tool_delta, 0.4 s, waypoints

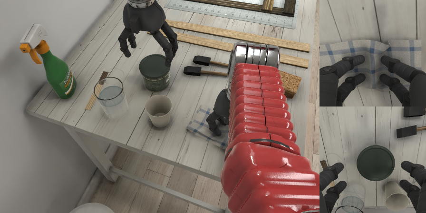R -61 438 471, 0 100 0, 93 0 -37, 97, tips 18 -57 147, 18 56 147, -18 57 147, -18 -57 147. L 133 545 288, 0 100 0, 82 0 -57, 26, tips 18 21 147, 18 -21 147, -18 -21 147, -18 21 147. Camera 561, -6 82 56, 100 8 0

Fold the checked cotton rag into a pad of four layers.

R501500501501500500501t500500500i500500500m500500500r500500500 L500500500500500500514t500506500i500493500m500493500r500508500
